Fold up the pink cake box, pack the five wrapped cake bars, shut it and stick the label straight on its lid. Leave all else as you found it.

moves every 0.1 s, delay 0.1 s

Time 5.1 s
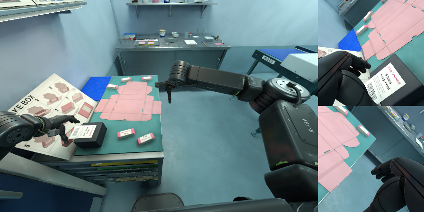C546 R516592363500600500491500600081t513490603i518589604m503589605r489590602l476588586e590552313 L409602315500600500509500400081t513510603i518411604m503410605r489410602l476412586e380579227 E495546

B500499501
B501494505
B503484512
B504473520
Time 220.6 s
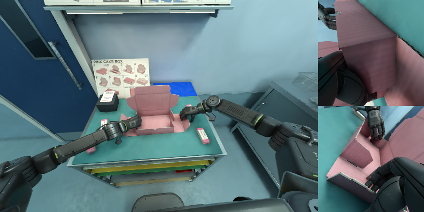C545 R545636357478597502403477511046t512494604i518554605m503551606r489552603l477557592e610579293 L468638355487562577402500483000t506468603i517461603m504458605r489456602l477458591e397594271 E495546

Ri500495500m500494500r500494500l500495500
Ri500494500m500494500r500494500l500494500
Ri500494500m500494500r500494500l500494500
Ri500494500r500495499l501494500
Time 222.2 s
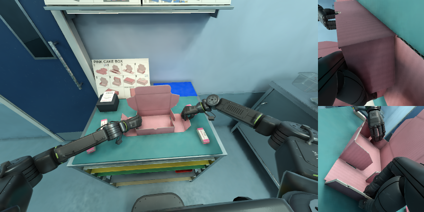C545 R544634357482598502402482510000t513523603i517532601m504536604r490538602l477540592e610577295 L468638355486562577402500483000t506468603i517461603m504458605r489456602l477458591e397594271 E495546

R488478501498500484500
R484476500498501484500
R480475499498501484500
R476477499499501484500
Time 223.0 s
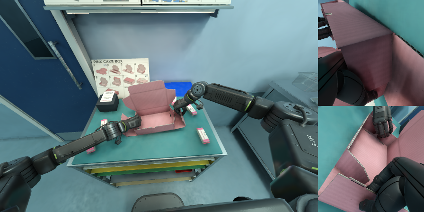C545 R532622356517599498402517510000t511520603i516530601m504532602r489536602l477541592e600565307 L468638355487562578401501483000t507469604i517459603m504459604r490459600l477458591e396594271 E495546

R465493498499501486500i498487491m501493494r501500500l500497499
R465496498499500487500t508536485i498489492m501495496r501497498
R469499498499500489500i498490494m500497498
R477500499t507539484i498489492
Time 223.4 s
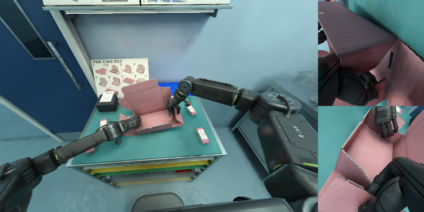C545 R525620355530595497405531510001t510515604i516529600m504530601r490534600l477541592e592563312 L467638356486561578402501482000t508470604i517459604m504461604r490460600l477458591e396594271 E495546

hold
Rr500501500
L501511499
hold
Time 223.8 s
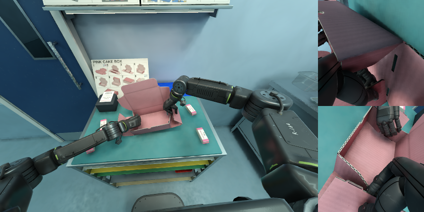C545 R522620355535594496407535510002t509515604i516529600m504530601r491532599l477540592e587562314 L467637356485560578402500481000t507470604i517459604m504461604r490460600l477458591e396595270 E495546

hold
hold
hold
hold
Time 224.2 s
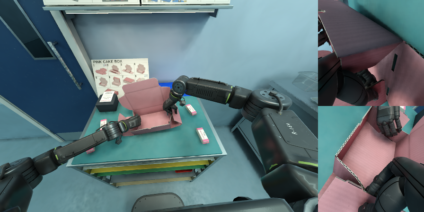C545 R522620355535593496407536510002t509515604i516529600m504530601r491533599l477540592e587562314 L467637356485560578402500481000t507470604i517459604m504461604r490460600l477458591e396595270 E495546

hold
hold
hold
Rm501497497r500499500
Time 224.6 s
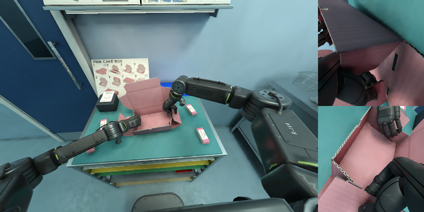C545 R521620355535594496407535510000t510518603i516529600m504531602r490534600l477540592e587562314 L467638355486561578402500481000t507469604i517458604m504460604r490460600l477458591e397595270 E495546

Rt506537484m501494495r501497499
Rt506535485i498488491r501496498
hold
hold
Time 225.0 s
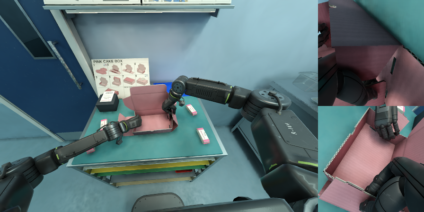C546 R521620354534594496407535509000t510520603i516529600m504532601r490534600l477539591e588562314 L468638355486562577402500481000t506468603i517458604m504459604r490459600l477458591e397595270 E495546

hold
hold
R506499500501501508500
R513499500502502515500
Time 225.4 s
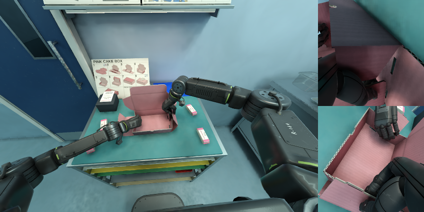C546 R521620354534594496406534509000t510520603i516529600m504531601r490534600l477539591e588562314 L468638355486562577402500481000t506468603i517458604m504459604r490459600l477458591e397595270 E495546

R520501500502502517500
R524505501502502516500
R525509501502501513500
R525511502501501512500t506535485i498489493r502495497
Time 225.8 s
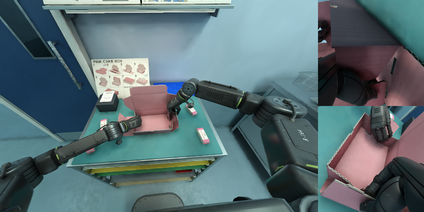C546 R527621355516599498402516512000t510520603i516528599m504531601r490534600l477539591e599566307 L468639355486562577402500482000t506468603i517458604m504459604r490459600l477458591e397595270 E495546

R521511501501500510500
R517509501501500508500
Rr500497497
hold
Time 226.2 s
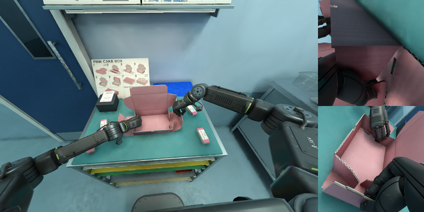C546 R532624355506600499401507512000t510520603i516528599m504532602r492534600l477539591e603569303 L468639355486562577402500482000t506468603i517458604m504459604r490459600l477458591e397595270 E495546

R502501500
hold
hold
R501500500 L499502500500501500500
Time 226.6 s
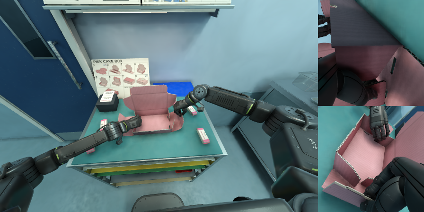C546 R533624355505600499401505511000t510521603i516529600m504532602r491535600l477539591e604569302 L468639355486562577402500482000t506468603i517458604m504459604r490459600l477458591e397595270 E495546

R500500500 L498498500500502500500
R497497501 L497494501
R493495501 L496492501
R489493500500500499500e492494508 L493492500
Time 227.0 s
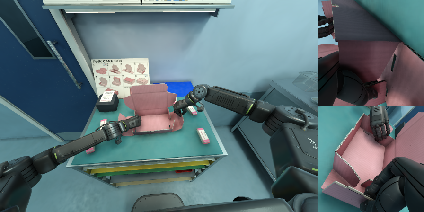C546 R533624355505600499401505512000t510521603i516529600m504532602r491535600l477539591e604569302 L467637355487562577401500483000t507468603i517458604m504458605r489458601l477458591e396593270 E495546

R488493498500500498500 L490494499
R489494498500500497500 L489497499t511463476r501504498
R492496498t506534485m501492494 L490501499
L493505499
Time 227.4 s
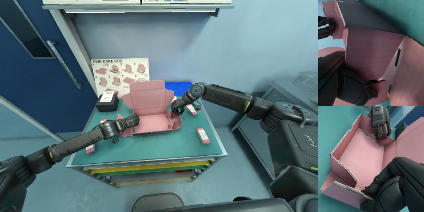C546 R530622355508600499401508511000t510521603i516529600m504532602r491535600l477539591e602567304 L465636355487562577401500483000t507467603i517458604m504458605r490457601l477458591e394591269 E495546

L496508499
L499510499
L500511500
L501511501500500501500
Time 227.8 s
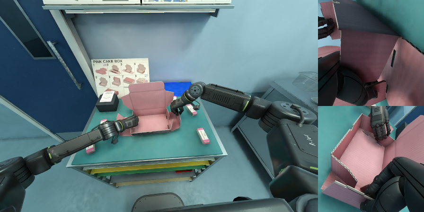C546 R529622355508600499401508511000t509521603i516529600m504532601r491535600l477539591e601567305 L464637355487562578401501484000t507467603i517458604m504458605r490458601l477458591e394591269 E495546

L501511501
L500510502
Lm500511494r500502499
hold
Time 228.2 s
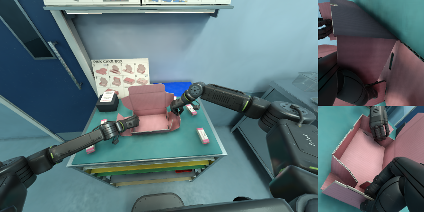C545 R529622356508600499401508511000t509521603i516529600m504532601r491535600l477539591e601567306 L464638355487562577401500484000t507468603i517458604m504458605r490458600l477458591e394591270 E495546

hold
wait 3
R500500501
hold
hold
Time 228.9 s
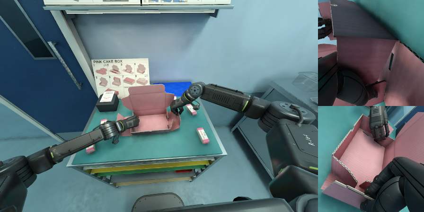C545 R529622356508600499401508511000t509521603i516529600m504532601r491535600l477539591e601567306 L464639355487563577401500484000t507467603i517458604m505458605r489458600l477458591e394591271 E495546

R502503503500499501500t504528491i499492495m501493496 L498508502497499500500
R504506505500499502500t501509498i500497498m500498498r500499499 L497508502492499499500
R509509505501499504500t500499500i500501500m500501500r500501500l500501500 L496509502490499498500
R513509504501499505500t500500499i500499500m500500499r501500500l500501500 L495510502490499498500
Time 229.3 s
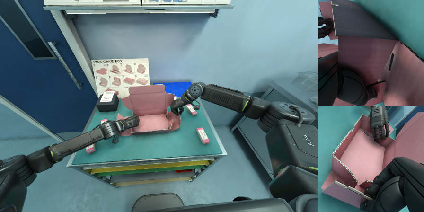C545 R530623357507600499401507510000t509519604i516529600m504532601r491535600l477539591e601569305 L464639355487566574401500483000t506467603i517458604m505458605r489458600l477458591e394589272 E495546

R513500502501500505500t500501499i500501500m500501500r500501500 L495511501491499499500
R511488502500500505500t500500499i500501501m500501500r500502500l500502500 L494513501
R506475501500500503500t500497499i500504501m500505500r499505500l499504500 L495514501495500500500
R500469499t502493500i501521503m499518502r499516502l499515501 L495515501
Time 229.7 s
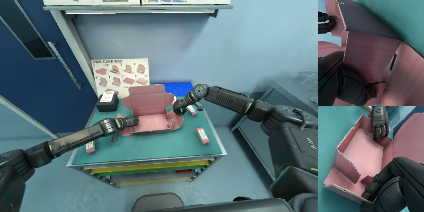C545 R533624357502600500401502510002t509518603i516531601m504534602r491537600l477540591e603569303 L463639356488571570402500483000t506467603i517458604m505458605r489457601l477457591e393587274 E495546

R488473490498501501500t503490501i501528504m499525503r499520502l498520501
R477484481496502501500t503488502i501528503m499523503r500521502l500520501
R469501474494503500500t502493501i501520501m500516501l500514500e497498503
R469514474494503500500t501498501m500510501r500511500l501510499
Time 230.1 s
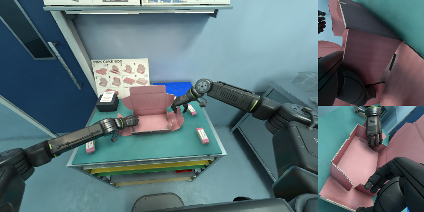C545 R530615354500600498401500511041t512506604i517560606m503560605r490559602l476562593e604567303 L463639356489571569401500483000t505467603i517458604m505457605r489456601l477457591e393586275 E495546

R476515481t500503500
Rt500504500i500502500
Rt500505500m500501500
R497502499r500501500
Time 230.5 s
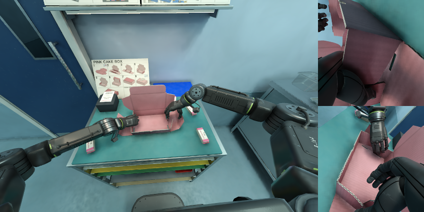C545 R523619348500600494401501514046t513508604i518567605m503567606r490567602l477569592e603568304 L463639356489571569401500483000t505466603i517458604m505457605r489456601l477457591e393586275 E495546

hold
R498501501
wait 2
R497501502
R497501503
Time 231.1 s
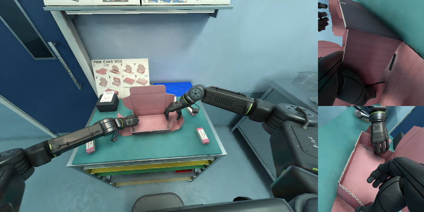C545 R523619347500600494401500514044t513511604i518567605m503567605r490568602l477570592e603568304 L463639356489571569401500483000t505466603i517458604m505457605r489456601l477457591e393586275 E495546

hold
hold
R498501501
R498501501
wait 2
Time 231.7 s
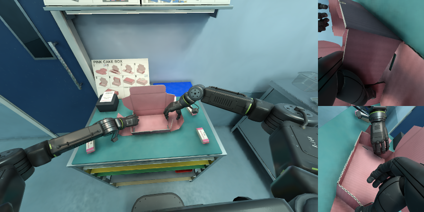C545 R523619348500600494401500514044t513511604i518567605m503567605r490568602l477570592e603568304 L463639356489571569401500483000t505466603i517458604m505457605r489456601l477457591e393586275 E495546

R499514502
R499527502
R500536502
R500536502t500503500i500497500m500497500r500497500l500497500
R499530502t500505500m500498500r500496500l500496500
